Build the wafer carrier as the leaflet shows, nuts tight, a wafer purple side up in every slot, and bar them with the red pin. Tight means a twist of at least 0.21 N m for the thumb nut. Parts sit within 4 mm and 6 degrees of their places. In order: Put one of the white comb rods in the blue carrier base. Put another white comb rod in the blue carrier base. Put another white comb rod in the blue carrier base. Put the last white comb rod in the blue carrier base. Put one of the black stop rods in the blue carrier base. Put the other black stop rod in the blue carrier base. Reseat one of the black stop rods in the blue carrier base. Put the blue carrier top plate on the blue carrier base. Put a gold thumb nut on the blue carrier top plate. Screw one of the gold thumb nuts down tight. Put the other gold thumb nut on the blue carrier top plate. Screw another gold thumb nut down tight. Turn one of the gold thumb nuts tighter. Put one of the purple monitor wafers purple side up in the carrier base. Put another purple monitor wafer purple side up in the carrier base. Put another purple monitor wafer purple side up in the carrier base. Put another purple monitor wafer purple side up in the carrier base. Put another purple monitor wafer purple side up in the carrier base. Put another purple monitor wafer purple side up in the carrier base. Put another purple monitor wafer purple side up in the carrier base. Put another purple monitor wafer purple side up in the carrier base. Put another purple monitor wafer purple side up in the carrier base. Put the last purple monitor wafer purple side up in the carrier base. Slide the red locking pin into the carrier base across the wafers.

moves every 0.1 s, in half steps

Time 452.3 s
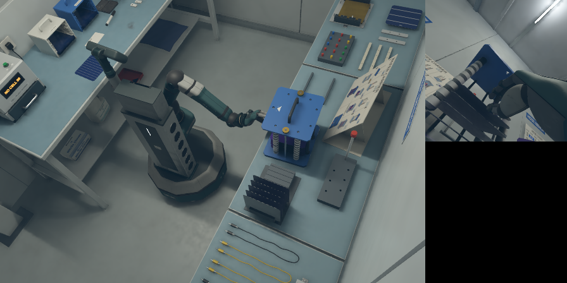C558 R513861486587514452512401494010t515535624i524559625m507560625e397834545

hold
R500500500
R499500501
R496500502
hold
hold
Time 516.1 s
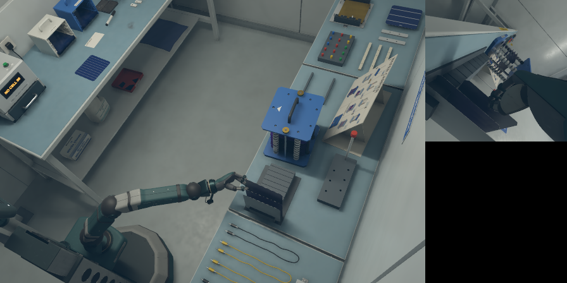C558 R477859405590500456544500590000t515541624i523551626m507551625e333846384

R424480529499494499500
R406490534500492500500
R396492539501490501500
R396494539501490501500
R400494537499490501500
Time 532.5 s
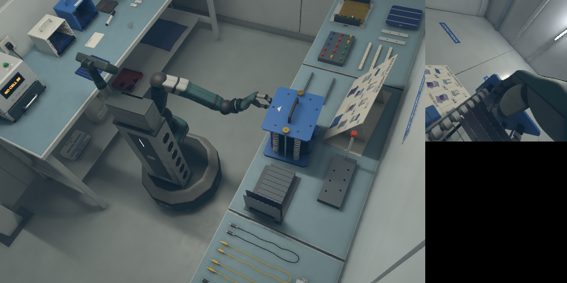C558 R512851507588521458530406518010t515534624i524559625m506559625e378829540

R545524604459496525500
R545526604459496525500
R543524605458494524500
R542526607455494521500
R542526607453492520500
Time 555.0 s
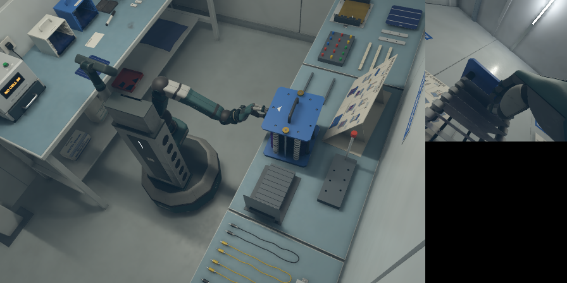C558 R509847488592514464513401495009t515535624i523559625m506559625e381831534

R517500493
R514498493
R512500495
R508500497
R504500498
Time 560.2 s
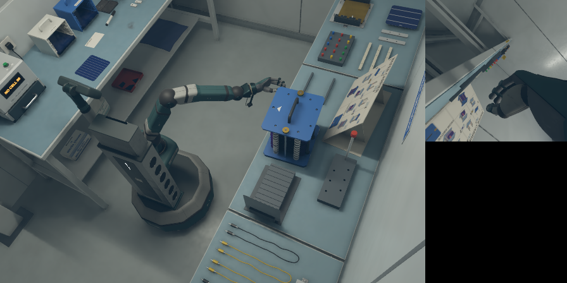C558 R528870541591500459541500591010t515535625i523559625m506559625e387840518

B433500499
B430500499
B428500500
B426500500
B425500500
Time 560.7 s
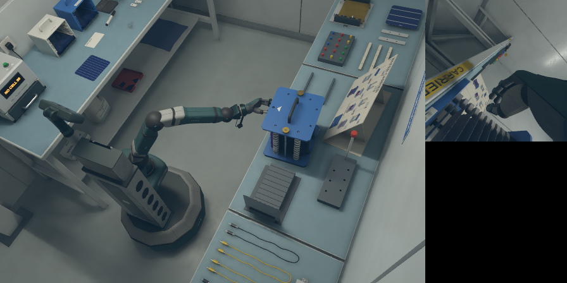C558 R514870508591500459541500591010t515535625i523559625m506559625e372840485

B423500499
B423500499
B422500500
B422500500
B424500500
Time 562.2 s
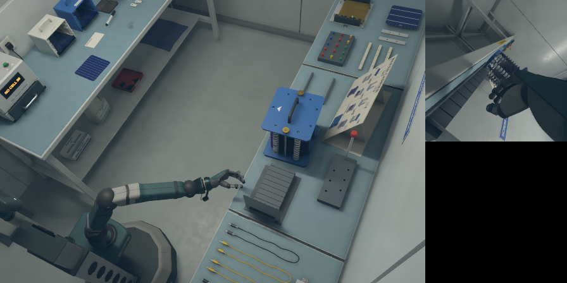C558 R470870411591500458542500591010t515535625i523559625m506559625e328840389

B465500500
B471500500
B477500500
B483500500
B489500500
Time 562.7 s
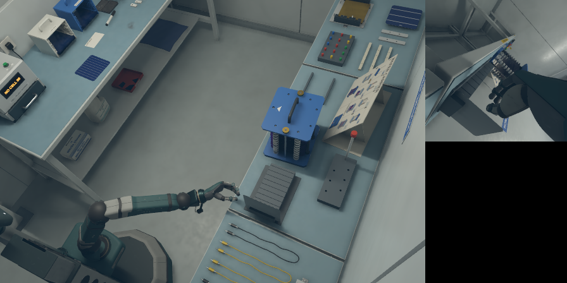C558 R464870398591500458542500591010t515535625i523559625m506559625e322840376

hold
hold
hold
hold
hold
hold
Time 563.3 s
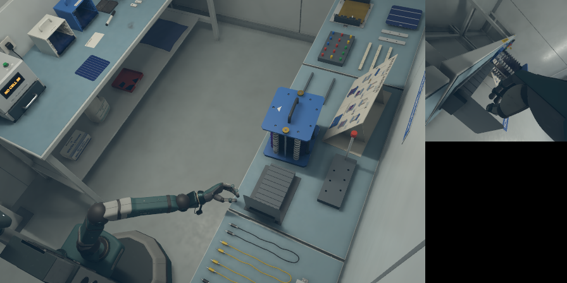C558 R464870397591500458542500591010t515535625i523559625m506559625e322840375

R510500495
R522500490500502500500
R539500483500504500500
R546498482500504500500
R540500482500504500500
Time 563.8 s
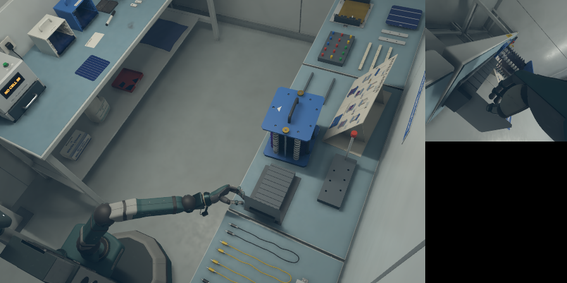C558 R472870393590500456544500590010t515535625i523559625m506559625e327844375

R528500487
R514498493
hold
hold
Rt500506500i500495500m500495500
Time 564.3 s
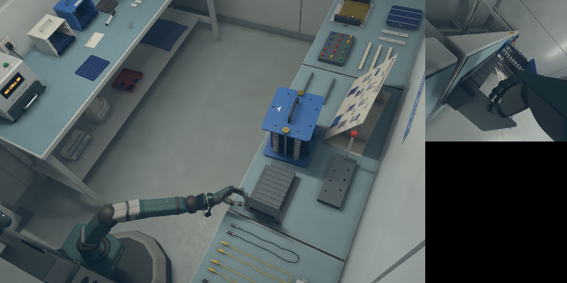C558 R474870392589500455545500589009t515535625i523559625m506559625e330846375

hold
Rt500506500i500495500m500494500
Rt500505500i500495500m500495500
Rt500507498i500497499m500497499
Rt501515494i499494497m499494496
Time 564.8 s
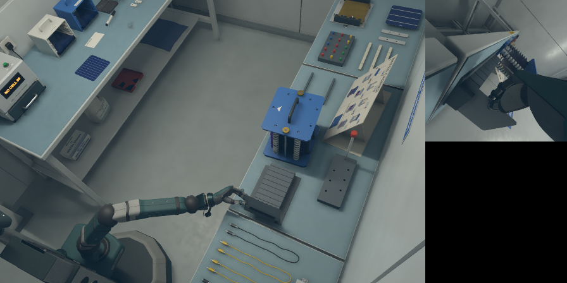C558 R474870392589500455545500589000t515541625i524553626m507553626e330846375

Rt502523489i498491495m499491494
hold
Ri497490496m499490495
hold
hold
Rt503521491
R500498500500500500500
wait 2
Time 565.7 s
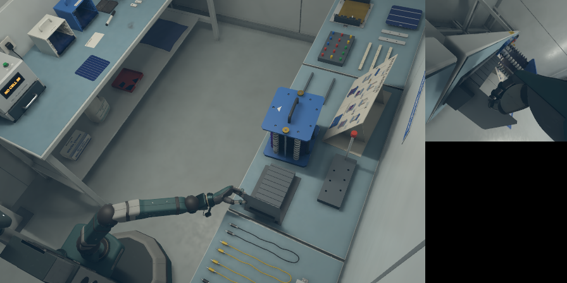C558 R474870392589500455545500589000t515543624i523553625m506553625e330846375

hold
R500486497
R500472497
R499454499
R496448502
R474454509500498500500
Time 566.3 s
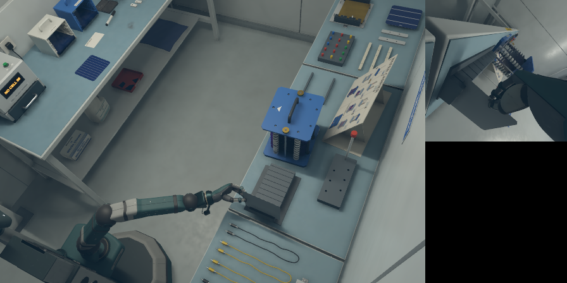C558 R474862392589500455545500589000t515543624i523553625m506553625e328845374

R449470519500496500500
R422480530500494500500
R407490535500492500500
R399492539500490500500
R397494537500490500500
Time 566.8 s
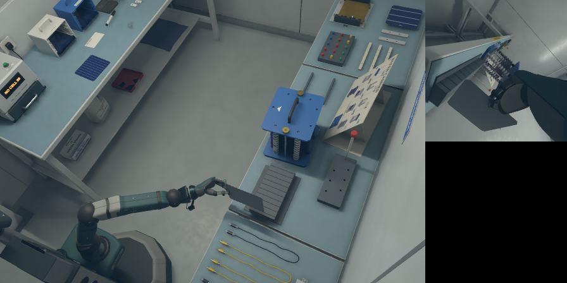C558 R455857400592500461539500592000t515543624i523553625m506553625e311834373

R400496537500490500500
R407494535501490501500
R425494524501492501500
R445494508506496500500
R459488477521502497500
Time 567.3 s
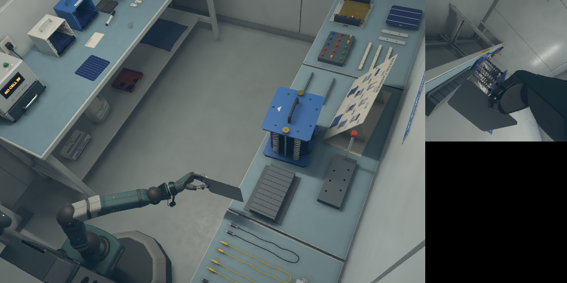C558 R433855407595500468532498595000t515543624i523553625m506553625e294829370

R464480447535506494500
R463474422545510492500
R462474407550512491500
R461476399553512488500
R461478396553510485500
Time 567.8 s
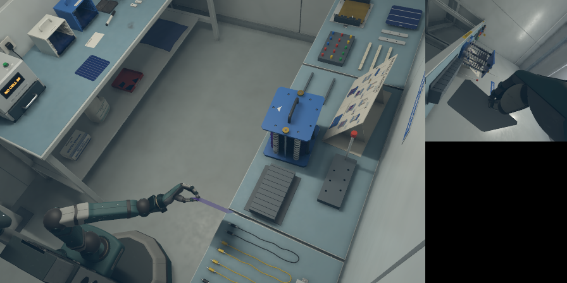C558 R423850388592507462537460583000t515543624i523553625m506553625e281827366

R462480395551510484500
R461480393548510481500
R461482393547508480500
R458482393545508479500
R457484392544506477500
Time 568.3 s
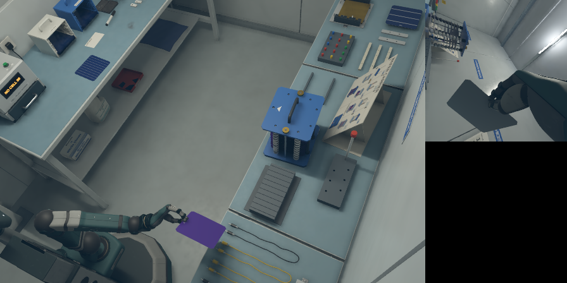C558 R413845365591509460533426558000t515543624i523553625m506553625e272827365

R454484392542506476500
R454484392540504476500
R452484394538504475500
R452482394537504474500
R451482395535502472500
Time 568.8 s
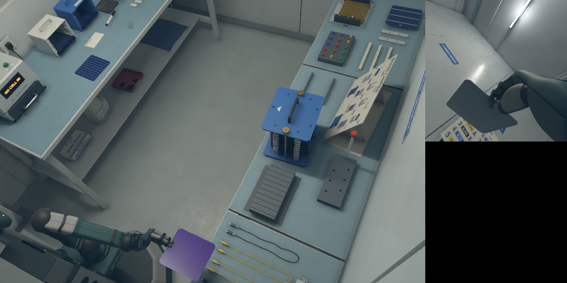C558 R400840338591504459514404523000t515543624i523553625m506553625e268827367

R450480400530502473500
R455480406525502474500
R466484427519502482500
R480490450509502490500
R490494472504504496500
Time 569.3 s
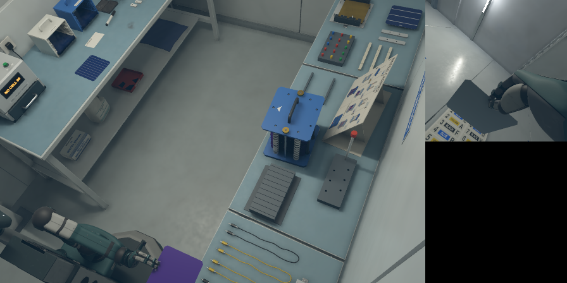C558 R390836319591495459495400503000t515543624i523553625m506553625e269827368

R496498486501502499500
hold
hold
hold
hold
B501500500
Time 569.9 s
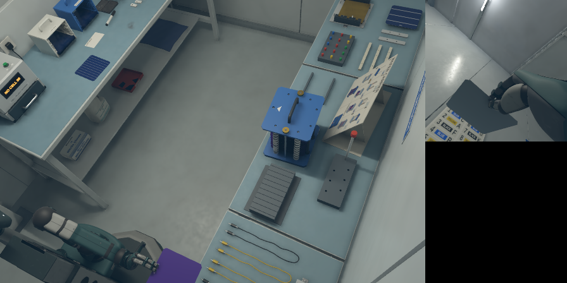C558 R389835318591494458495400503000t515543624i523553625m506553625e270827368

B505500500
R500500500 B511500500
B518500500
B524500500
B530500500
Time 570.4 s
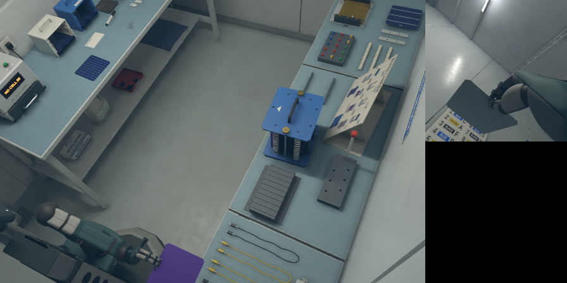C558 R392835324591494458495400503000t515543624i523553625m506553625e273827375

B535500500
B541500501
B546500501
B551500501
B555500500
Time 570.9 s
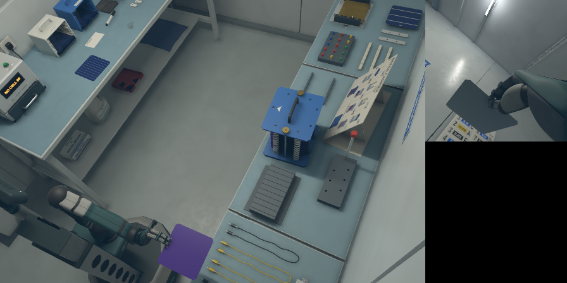C558 R401835344591494458495400503000t515543624i523553625m506553625e282827394

B559500500
B564500501
B567500501
Rt503520491m499490494 B570500501
B572500501
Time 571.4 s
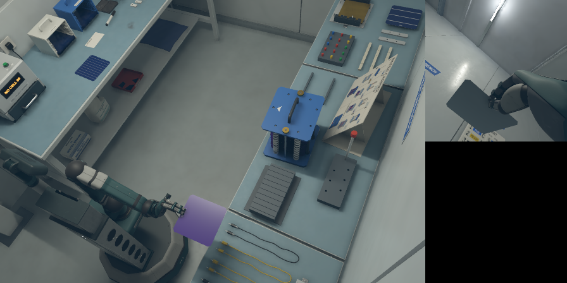C558 R415835374591494458495400503000t515543624i523553625m506553625e295827425

B574500501
B576500501
B577500500
B578500500
B578500501
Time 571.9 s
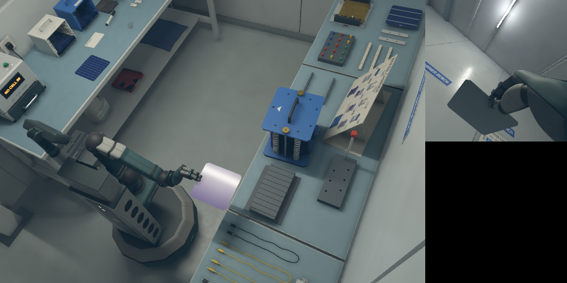C558 R431835410591494459495400503000t515543624i523553625m505552624e311827460

B577500501
B576500501
B575500501
B573500501
B571500501
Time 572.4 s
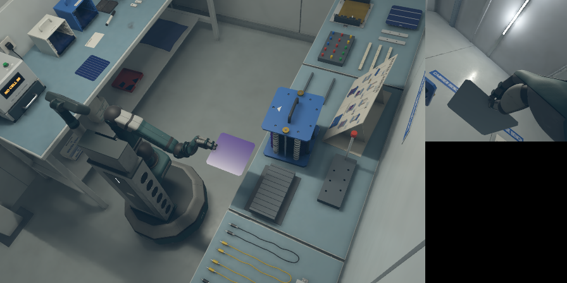C558 R447835447591494459495400503000t515543624i523553625m505552624e327827496

B568500500
B565500500
B560500500
B556500501
B552500501
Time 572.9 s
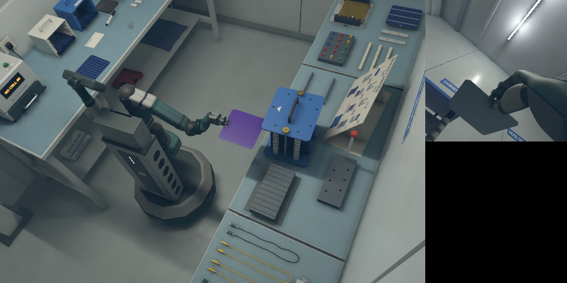C558 R461835477591494459495400503000t515543624i523553625m505552624e341827526

B547500501
B542500500
B537500500
Ri498489495m500491495 B531500500
B525500501
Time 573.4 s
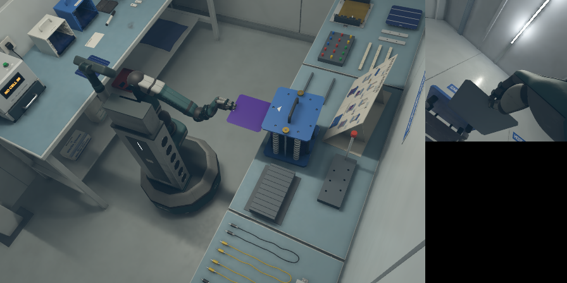C558 R469835496591494459495400503000t515543624i523553625m506553625e349827545

B519500500
B513500500
B507500500
hold
hold
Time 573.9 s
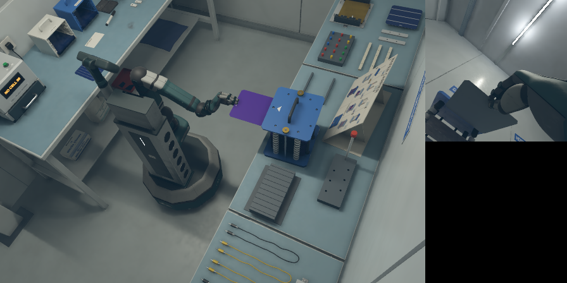C558 R472835502591494459495400503000t515542624i524552625m506553625e352827551

hold
R508500499501498501500
R520500496
R536502492503496503500
R545502489504496501500
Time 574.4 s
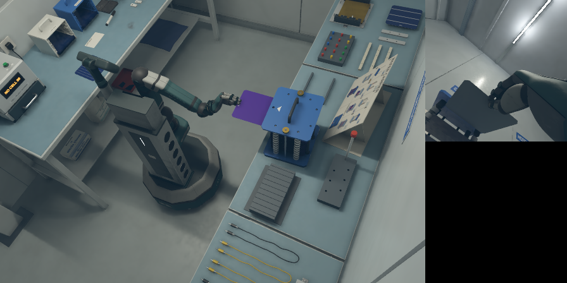C558 R476836501592496460496400501000t515542624i524552625m506553625e355827550

R540502488
R528500490
R514500496500500500500
hold
hold
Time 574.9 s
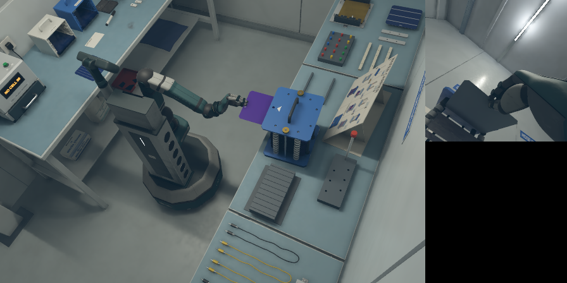C558 R482836499592497462496400500000t515542624i524552625m506553625e361827547

hold
hold
hold
R499498501
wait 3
R507500498
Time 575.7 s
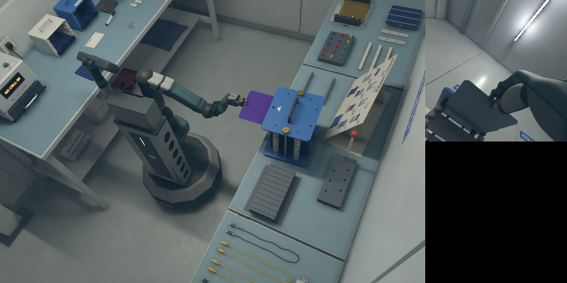C558 R482836499592497462496400500000t515542624i524552625m506553625e360827547

R512502495
R517504493
R518502492
R521502492
R525504490
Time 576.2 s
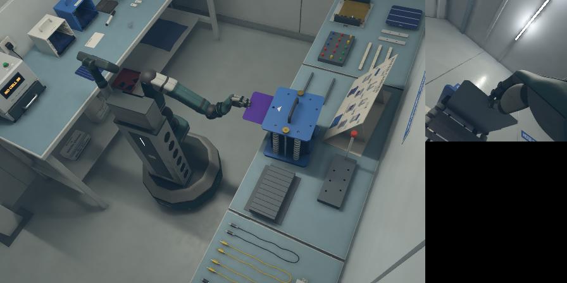C558 R487836497592497462496400500000t515542624i524552625m506553625e365827545

R530510487
R536512486
R541514483499500501500
R544512483499502501500
R546508482
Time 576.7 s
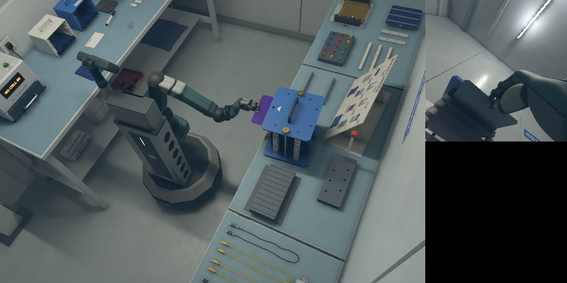C558 R497839493592497461497400501000t515542624i524552625m506553625e375829541

R544506483
R540504485
R536504486
R529502488
R521500492
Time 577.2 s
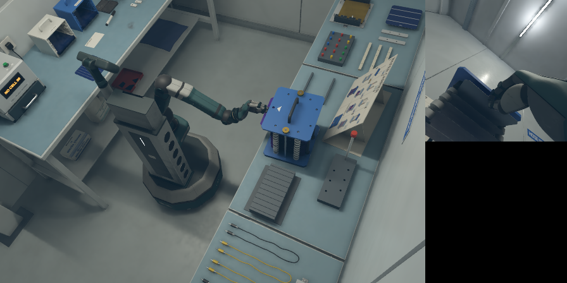C558 R506840489592497461497400501000t515542624i524552625m506553625e384831537

R512500495
R508500497
hold
hold
hold
R504500498
